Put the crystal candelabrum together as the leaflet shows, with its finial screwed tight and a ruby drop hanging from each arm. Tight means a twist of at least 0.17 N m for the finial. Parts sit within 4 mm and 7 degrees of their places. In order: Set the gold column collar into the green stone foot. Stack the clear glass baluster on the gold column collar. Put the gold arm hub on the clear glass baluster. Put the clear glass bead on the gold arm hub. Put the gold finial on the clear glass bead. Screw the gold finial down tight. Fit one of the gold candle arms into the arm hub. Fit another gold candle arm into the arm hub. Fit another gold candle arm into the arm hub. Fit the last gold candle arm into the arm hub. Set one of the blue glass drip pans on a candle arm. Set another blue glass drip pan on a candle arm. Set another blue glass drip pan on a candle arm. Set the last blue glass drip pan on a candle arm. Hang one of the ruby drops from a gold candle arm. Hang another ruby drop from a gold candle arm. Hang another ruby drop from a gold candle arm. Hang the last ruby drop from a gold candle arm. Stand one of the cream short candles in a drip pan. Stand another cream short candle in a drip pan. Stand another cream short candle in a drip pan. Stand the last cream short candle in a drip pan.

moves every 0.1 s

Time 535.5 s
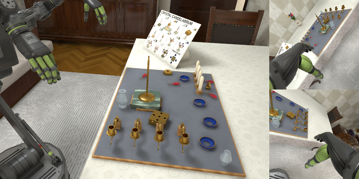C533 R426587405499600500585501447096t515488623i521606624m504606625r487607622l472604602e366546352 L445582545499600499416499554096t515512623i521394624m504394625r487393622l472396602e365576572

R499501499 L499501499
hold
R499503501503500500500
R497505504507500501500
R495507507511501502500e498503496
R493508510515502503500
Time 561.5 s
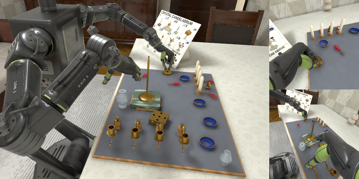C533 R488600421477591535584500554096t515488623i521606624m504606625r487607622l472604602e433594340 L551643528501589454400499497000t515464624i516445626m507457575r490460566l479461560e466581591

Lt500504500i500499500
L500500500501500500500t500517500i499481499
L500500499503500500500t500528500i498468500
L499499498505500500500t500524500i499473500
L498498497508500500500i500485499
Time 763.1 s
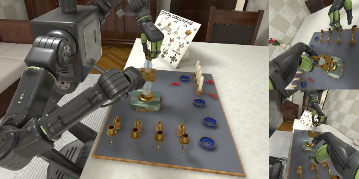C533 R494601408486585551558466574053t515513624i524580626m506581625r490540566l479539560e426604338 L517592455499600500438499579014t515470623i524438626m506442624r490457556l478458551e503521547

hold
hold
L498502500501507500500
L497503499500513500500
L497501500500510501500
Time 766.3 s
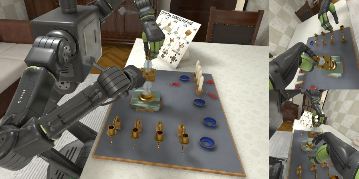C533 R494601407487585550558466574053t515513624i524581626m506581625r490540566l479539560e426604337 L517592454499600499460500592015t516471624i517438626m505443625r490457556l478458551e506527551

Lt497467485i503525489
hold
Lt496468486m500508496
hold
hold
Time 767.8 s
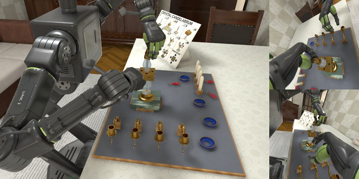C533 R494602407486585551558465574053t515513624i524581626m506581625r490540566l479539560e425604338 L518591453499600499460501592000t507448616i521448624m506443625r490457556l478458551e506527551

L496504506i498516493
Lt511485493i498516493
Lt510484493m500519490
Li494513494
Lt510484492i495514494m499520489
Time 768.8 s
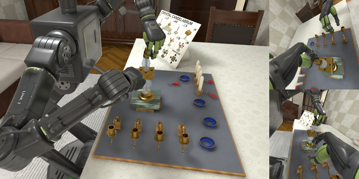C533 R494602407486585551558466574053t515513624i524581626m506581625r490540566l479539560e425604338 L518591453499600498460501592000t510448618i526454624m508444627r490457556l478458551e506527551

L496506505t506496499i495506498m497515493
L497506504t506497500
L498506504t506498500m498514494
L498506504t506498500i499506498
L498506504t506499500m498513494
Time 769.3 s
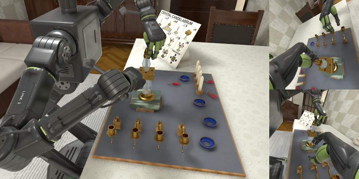C533 R494602407486585551558466574053t515513624i524581626m506581625r490540566l479539560e425604338 L518591453499600499460501592000t510449620i523453624m508444628r490457556l478458551e506527550

L499505504
L499504504
L498504503t506499500i497506497m500512494
L498503503
L499503502
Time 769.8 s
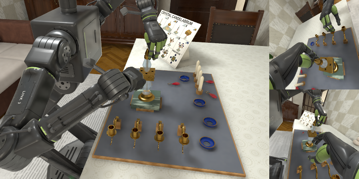C533 R494602407486585550558466574053t515513624i524581626m506581625r490540566l479539560e425604338 L519591452499600499460500592000t510450620i524452625m507445628r490457556l478458551e507527550

L499503502
L499502502t505499501i498506498
L499502502
L498502502
L498502501
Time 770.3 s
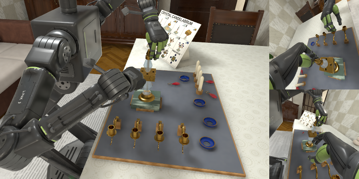C533 R494602407486585550558466574053t515513624i524581626m506581625r490540566l479539560e425604338 L521591452499600499460500592000t511451621i523452625m508445628r490457556l478458551e507528549

L498502500
L498502500
L499502500
L500502501i499505498
L500502501t505500500m498511495
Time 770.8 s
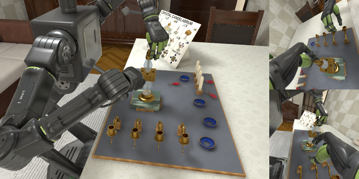C533 R494602407486585550558466574053t515513624i524581626m506581625r490540566l479539560e425604338 L521591451499600500460500592000t511451621i523454624m508445628r490457556l478458551e508528548

L500502501t504503501i500502499m498509496
Lt504503502r500500502l501501501
L499501501r500501502l501501502
L499501501r500501502
Lr500501502l500501502
hold
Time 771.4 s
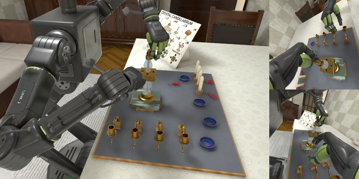C533 R494602407486585550558466574053t515513624i524581626m506581625r490540566l479539560e425604338 L521591451498600500460500592000t512452622i524454624m506446628r490459559l478460554e508528548

L499501501t504501500i499502499m499509495
L499498501t504499500i499499500m499507495
L500493501t505492497i497506498m499513493r500499499l501499499
L501485501i498503499m499511493r500499498l501499498
L501480502t504494498i499503499m499511494r500499497
L501477506499499500500t505491496i499504498m499512493l500499498e490493508
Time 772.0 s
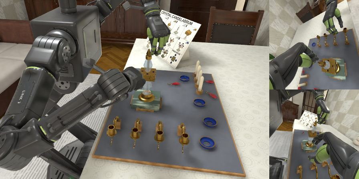C533 R494602407486585550558466574053t515513624i524581626m506581625r490540566l479539560e425604338 L522585451499600500460500592000t512451621i523454624m505446628r490458557l479459552e507527549

L501479511497499500500t506486494i498506497m500514492
L502485520495498499500t505493497i499501499m500510493r500501502l500500501
L504492528493497499500t504504501i501494501m499503496r500503504l501503503
L505497533492497498500t503518503i502486501m499493498r500501505l501502507
L505502533491497498500t503514504i502489502m500497498r500501504l500501506
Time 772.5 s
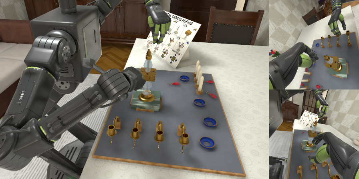C533 R493602407486585550558466574053t515513624i524581626m506581625r490540566l479539560e425604338 L523577462501599489456510589000t512453621i523451624m506443626r490460560l479461555e500532564

L504509530491497499500t503519504i501486502m500491499l500500504e481523536
L503516526492497499500t500508501m500495500r500500502
L502529522492497498500t500508500i499492500m500493500r500500502l500500501
L501536520492497499500t500504500m500497500r500500502
L501538518493497499500t500505500i500495500m500495500r500500502
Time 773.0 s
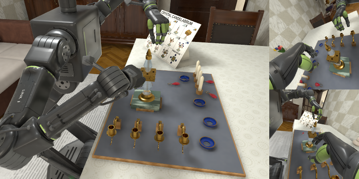C533 R493600407486585550558466574053t515513624i524581626m506581625r490540566l479539560e426603337 L525584475504596474452525584023t515472624i523434626m507434625r490460564l478461559e491547581

L501539516493497498500t500505500i500496500m500496500
L501539514492498498500t500505500i500496500m500496500r500500501
L501539514492498498500t500505500i500495500m500496500
L502540515493497498500
L501540515493497499500t500503500i500497500m500497500
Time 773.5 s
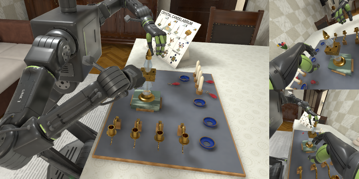C533 R493600408486585550558466574053t515513624i524581626m506581625r490540566l479539560e426603337 L526602482509591461449538577037t515479624i524427626m507427625r490460566l478461559e482563590

L501536514493498499500
L501531513494498499500t500502500i500498500m500498500
L501524509496498499500
L501518505498499499500
L500513503
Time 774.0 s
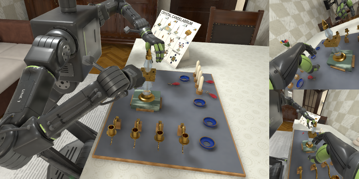C533 R493600408486585550558466574053t515513624i524581626m506581625r490540566l479539560e426603337 L527613487512587452447546571042t515481624i524425626m507425625r490460566l478461559e475570594

L500509501
hold
hold
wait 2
R500505500 L500505500
R500498500e500490500 L500498500e500492500
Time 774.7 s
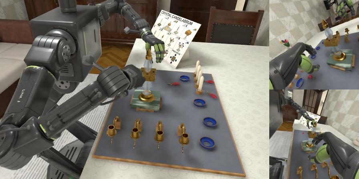C533 R493600408486585550558466574053t515513624i524581626m506581625r490540566l479539560e426603337 L527613488512587453447546571042t515481624i524424626m507425625r490460566l478461559e474570594

R500490500e499482500 L500490500e500482500
R500486500e499478500 L500486500e500477500
R500488500e499480500 L500488500e500479500
R500493500e500485500 L500494500e500485500
L500501500
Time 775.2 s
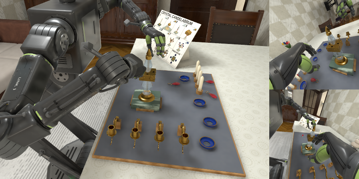C533 R493590408486585550558466574053t515513624i524581626m506581625r490540566l479539560e426593337 L527603488512587453447546571042t515481624i524424626m507425625r490460566l478461559e475560594

hold
hold
L499507500
hold
B499500500
B491502500
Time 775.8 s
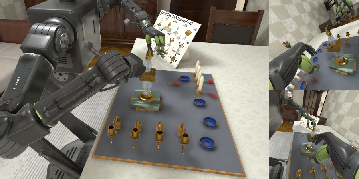C533 R493590408486585550558466574053t515513624i524581626m506581625r490540566l479539560e426593337 L527603488512587453447546571042t515481624i524424626m507425625r490460566l478461559e474560594

B478506500
B464510500
B453513500
B447514501
B447514501
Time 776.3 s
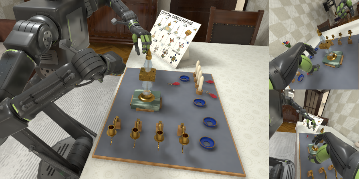C533 R474592416486585550558466574053t515513624i524581626m506581625r490540566l479539560e406594346 L507604496512587453447546571042t515481624i524424626m507425625r490460566l478461559e455561602

L503502499 B451513500
B460511500
B473507500
B487503500
hold
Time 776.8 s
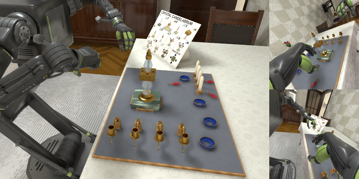C533 R456592424486585550558466574053t515513624i524581626m506581625r490540566l479539560e389594353 L490604505513587452447547571042t515482624i524424626m507425625r490460566l478461559e438560609

hold
R501501499
hold
hold
hold
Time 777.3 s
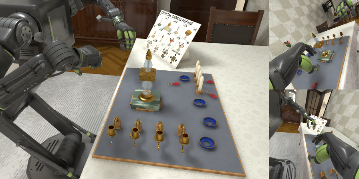C533 R457590423486585550558466574053t515513624i524581626m506581625r490540566l479539560e390593353 L491603503512587453447546571042t515482624i524424626m507425625r490460566l478461559e438560609

hold
hold
hold
R503502499499502500500 L499502499
R508503497497504499500t500502500i500499500 L499501499
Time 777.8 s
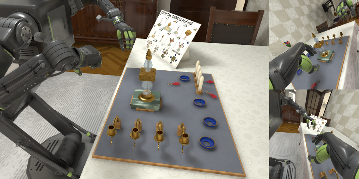C533 R458589423487586550558466574053t515513624i524581626m506581625r490540566l479539560e390592352 L491602503512587453447546571042t515482624i524424626m507425625r490460566l478461559e438560609

R516510494495506499500t500501500
R524515492493509498500
R531516490491512498500m500499500
R534517489490514498500t500501500i500499500m501500500
R535517488490515497500m500499500
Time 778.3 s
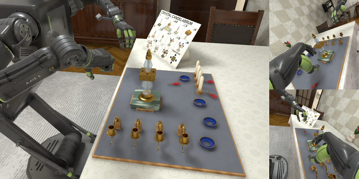C533 R472593418497592539570474566051t515514624i524580626m506580625r490540566l479539560e394582349 L491601503512587453447546571042t515482624i524424626m507425625r490460566l478461559e438560609

R535517488489515497500
R535517488489515497500m500499500
R534517488490516498500i500499500
R533516489491516499500m500499500
R532515488492516499500
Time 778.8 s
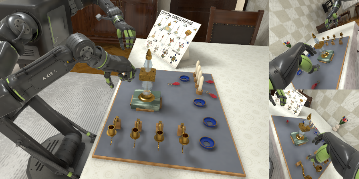C533 R491599410508598520586483548049t515515624i524578626m506579625r490540566l479539560e406585350 L491601503512587453447546571042t515482624i524424626m507425625r490460566l478461559e438560609

R530515487494517500500
R527515487496517502500t500501500i500499500
R525514487497518502500
R524513487497518502500
R523514486498518503500
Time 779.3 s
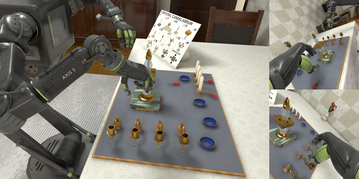C533 R506603402509599510597489519048t515515624i524577626m506579625r490540566l479539560e419590355 L491601503512587453447546571042t515482624i524424626m507425625r490460566l478461559e438560609

R523514486498518503500m500499500
R523514486498518503500
R523513486498518503500
R523513486498518503500
R522512487498518503500
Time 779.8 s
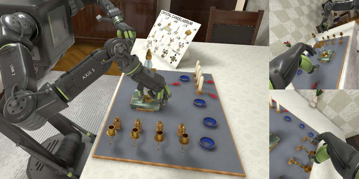C533 R518608394505600505599496486047t515516624i524577626m506578625r490540566l479539560e430593361 L491603504512587453447546571042t515482624i524424626m507425625r490460566l478461559e438560609

R522506486498517503500
R522507486498517503500
R521508486498518502500
R519508487498518502500
R517510489499518502500
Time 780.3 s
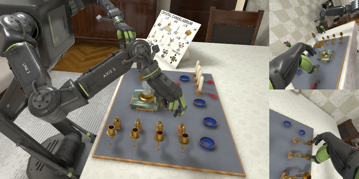C533 R530612386500600501589500455047t515516624i524577626m506578625r490540566l479539560e442594369 L491603504512587453447546571042t515482624i524424626m507425625r490460566l478461559e438560609

R515511490499518501500
R513512490499518500500
R512512491499518499500
R511513492499518500500
R511513493500518500500
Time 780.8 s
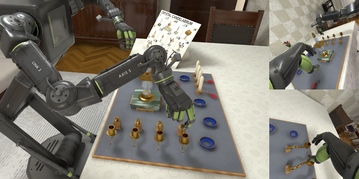C533 R537618381499600500569501427047t515516624i524577626m506578625r490540566l479539560e451594377 L491603504512587453447546571042t515482624i524424626m507425625r490460566l478461559e438560610

R511513493500518499500
R511513493500518499500
R510512493499516500500
R508510494499513500500
R505508495500510500500
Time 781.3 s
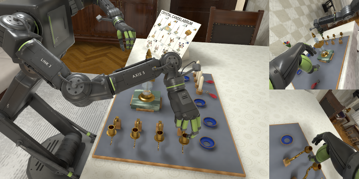C533 R543624378499600500543501410047t515516624i524577626m506578625r490540566l479539560e458593386 L491603504512587453447546571042t515482624i524424626m507425625r490460566l478461559e438560610

R503505496500506500500
R501502498
hold
R499501500500500499500
hold
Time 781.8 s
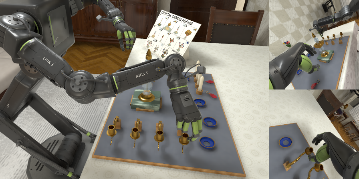C533 R544625377499600501538501408047t515516624i524577626m506578625r490540566l479539560e460592388 L491603504512587453447546571042t515482624i524424626m507425625r490460566l478461559e438560610

R499501499
hold
hold
R499499500
R499497499
R499496499
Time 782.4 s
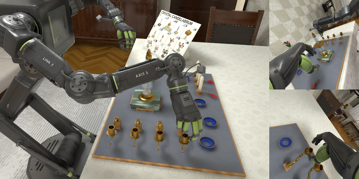C533 R544624377500600501538501408047t515516624i524577626m506578625r490540566l479539560e460592388 L491603504512587453447546571042t515482624i524424626m507425625r490460566l478461559e438560610

R498497499
R499498500
hold
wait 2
R498502499t500501500
R498504499i500499500
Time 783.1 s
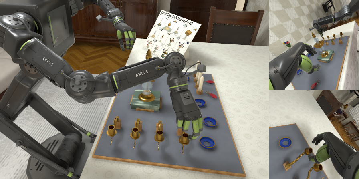C533 R544624377500600501538501408047t515516624i524577626m506578625r490540566l479539560e460592388 L491603504512587453447546571042t515482624i524424626m507425625r490460566l478461559e438560610

R498507499t500505500i500497500m500498500r500500499l500500499
R498510499t500502500i500498500r499500500l501500500
R498513499t500507499i500496499m500496499r500500499l500500499
R498514499t500501500i500498500m500498500r500500501l500500501
R498513499t500504500i500496500m500498500r501500500l500500499
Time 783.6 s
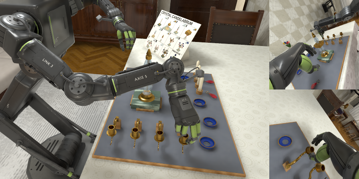C533 R544629376500600501538501408037t516521624i524573625m506574625r490540566l479539559e459594388 L491603504512587453447546571042t515482624i524424626m507425625r490460566l478461559e438560610

R499511499t499498501i500501500m500501501r500500501l500500501
R499508500t500499501i500501500m500499501
R499505500t500499500m500499500
hold
hold
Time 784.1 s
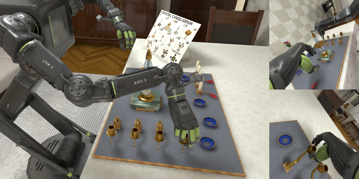C533 R543632376500600501538501408038t515521624i524574625m506573625r490540566l478539560e458596388 L491603504512587453447546571042t515482624i524424626m507425625r490460566l478461559e438560610

hold
Rt500505500i500495500m500496500
hold
Rt500505500i500494500m500496500
Rt500504500i500494500m500495500
Rt500504500i500494500
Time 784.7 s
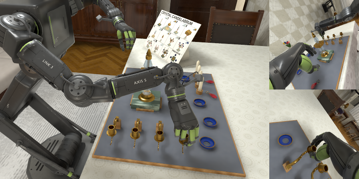C533 R543632376500600501538501408024t515527624i524565626m506567625r490540566l478539560e458596388 L491603504512587453447546571042t515482624i524424626m507425625r490460566l478461559e438560610

Rt500504500i500494500m500495500
Rt500499500i500494500m500495500
Ri500499500m500495500
Rm500495500
Rm500495500
Rt500503500i499497500m501500500
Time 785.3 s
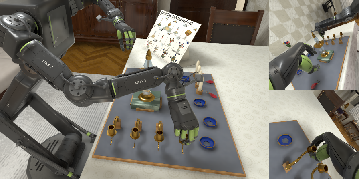C533 R543632376500600501538501408020t515526625i524562626m506559626r490540566l478539560e458596388 L491603504512587453447546571042t515482624i524424626m507425625r490460566l478461559e438560610

Rt501512497i499493498m500496498r500500498l501500498
Rt501518495i498490497m500493496r500500497l501500497
Rt502521493i498489496m499490495r500500497
Rt502521493i498488495r500500497l501500497
Rr500500497
Ri498488496r500500497l501500498
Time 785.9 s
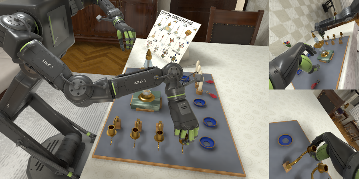C533 R543632376500600501538501408016t515529624i524561625m506559625r490540562l479539556e458596388 L491603504512587453447546571042t515482624i524424626m507425625r490460566l478461559e438560610

Rr500500497l500500498
hold
Rr500501497l500500498
hold
hold
Rr500501499l500501499
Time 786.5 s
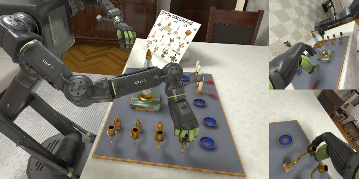C533 R543632376500600501538501408016t515529624i524561626m506559625r490541558l479539553e458596388 L491603504512587453447546571042t515482624i524424626m507425625r490460566l478461559e438560610

R499499500
R499497500
R499495500r499501499l500501499
R499494499e503491497
R499492498t503522493i498487495r499501499l500501499
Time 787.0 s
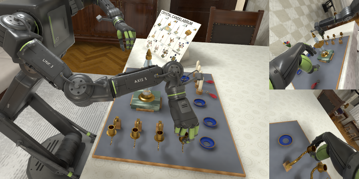C533 R544631376499600501538501408015t515529624i524561626m506558624r490542556l478541551e458595388 L491603504512587453447546571042t515482624i524424626m507425625r490460566l478461559e438560610

R499490498t503525491i498485494m500490495r500501499
R498489499t504528489i497484494m500490495
R499489500t504529488i496483493
R500489500t505531488i496480493m499492497
R501488500i496478491m500496499
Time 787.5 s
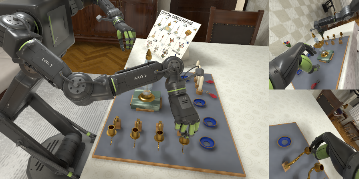C533 R543626376500600500538500408000t516546619i524551623m505550621r490543556l478542551e459593387 L491603504512587453447546571042t515482624i524424626m507425625r490460566l478461559e438560610

R499491501t503519492i497486495m500494498
R499495500t502515493m500492496
R499496499t499492505i500500502m500501503r500498510l501497509
R499498500t499494505i500499502
R499499500t498496504i500498501
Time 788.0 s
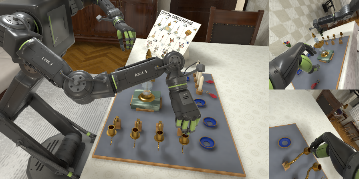C533 R543623376500600501538501408000t516541624i524553626m506551625r490541565l479538559e459591387 L491603504512587453447546571042t515482624i524424626m507425625r490460566l478461559e438560609

Rt499501501m500500501
Rt500511496i498492497m500495498r500500499l500501499
Rt502520491i497489495m499490495r500500497l500500498
Rt503525488i496487494m499488493l501500497
Rt504528486i496485493m498487492r500500497l501500497
Rt504526487i496486493
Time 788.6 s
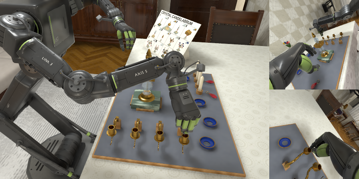C533 R543623376500600501538501408000t514546623i521551626m504547623r490541562l479539556e459591387 L491603504512587453447546571042t515482624i524424626m507425625r490460566l478461559e438560610

Rt503513493i501494497m501496497r500500499l500501500
Rt500490500i502509499m501516501r500500502l500500502
Rt499473502i499522500m501526503l500500503
Rt499472503i500521500m501521502r500500502
Ri500514500m500514501r500500502l500500502
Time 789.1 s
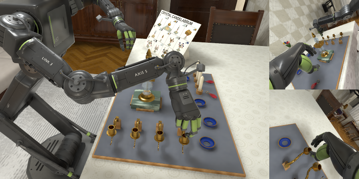C533 R543623376500600501538501408029t516526624i524570626m507569625r490541564l479539558e459591387 L491603504512587453447546571042t515482624i524424626m507425625r490460566l478461559e438560610

Rr500500502
Rr500500502
hold
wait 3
R499502499
R499504500i500499500
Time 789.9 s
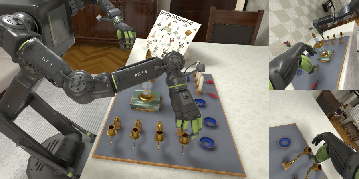C533 R543623376500600501538501408042t515518624i524575625m506575625r490541566l479539560e459591387 L491603504512587453447546571042t515482624i524424626m507425625r490460566l478461559e438560610

R499508500
R499511500t500502500m500499500
R499514500t500501500
R499516500t500502500
R499515500t500501500i500499500m500499500
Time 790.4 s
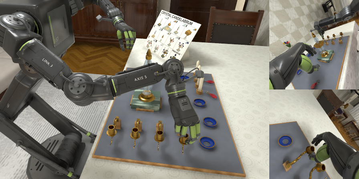C533 R543630376500600501538501408039t515520624i524574625m506574625r490541566l479539560e459594387 L491603504512587453447546571042t515482624i524424626m507425625r490460566l478461559e438560610

R499513500
R499509500
R499506499
hold
R500501500
